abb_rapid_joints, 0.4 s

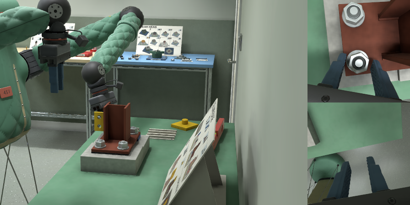R joints 125 71 -99 103 -73 111 26, 658 -521 334, 0 0 -100, 14 -99 0, 28. L joints 117 20 -111 121 -97 67 92, 642 -90 99, 37 -7 -93, -17 -99 0, 43. Torso joints 552. Camera 1267 -1612 602, -28 93 -24, 96 29 2
T_ROB_R: MoveAbsJ [125.3,71.2,-98.7,102.6,-73.3,111.2,25.5], vmax, fine, tool0;
T_ROB_R: g_MoveTo 27.9;
T_ROB_L: MoveAbsJ [117.2,20.4,-110.8,120.6,-96.7,67.3,91.7], vmax, fine, tool0;
T_ROB_L: g_MoveTo 42.6;
Set_torso [551.5];

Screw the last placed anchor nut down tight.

T_ROB_L: MoveAbsJ [117.2,20.4,-110.8,120.5,-96.6,67.4,91.6], vmax, fine, tool0;
T_ROB_L: g_MoveTo 38.6;
